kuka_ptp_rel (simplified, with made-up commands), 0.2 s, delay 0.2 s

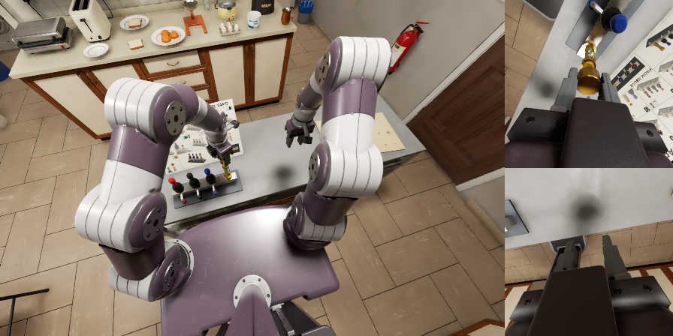R joints 20 16 31 102 1 31 -21, 394 -308 1076, 0 1 -100, 1 -100 -1, 40. L joints -30 27 23 97 0 33 146, 401 -10 1064, -1 1 -100, 90 43 0, 34. Torso joints 856. Base. Camera 4 -19 1713, 45 -12 -89, -27 -96 0

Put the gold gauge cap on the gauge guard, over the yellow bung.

L: PTP_REL {A1 0.00, A2 0.37, A3 0.35, A4 0.00, A5 0.00, A6 -0.71, A7 0.00}
L: GRIP(29.2)
